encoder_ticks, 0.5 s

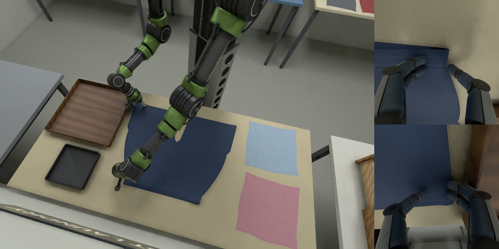R joints -9 -8 88 36 -97 65, 354 -113 22, 0 0 -100, 54 -84 0, 41, tips 0 -30 145, 12 28 146, -12 28 146. L joints 3 28 40 43 -55 98, 632 190 21, 0 0 -100, 54 -84 0, 42, tips 0 30 145, 12 -29 147, -12 -29 147. Torso joints 779. Base. Camera 591 529 1016, -34 -32 -88, -73 68 3
1948,1955,3047,2462,947,2788,41,0,-30,145,12,28,146,-12,28,146,2084,2366,2505,2542,1428,3162,42,0,30,145,12,-29,147,-12,-29,147,779,0,0,2048

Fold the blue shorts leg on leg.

1947,1959,3030,2461,958,2780,42,0,-30,145,12,29,146,-12,29,146,2084,2380,2468,2553,1444,3143,42,0,30,145,12,-29,147,-12,-29,147,779,0,0,2048
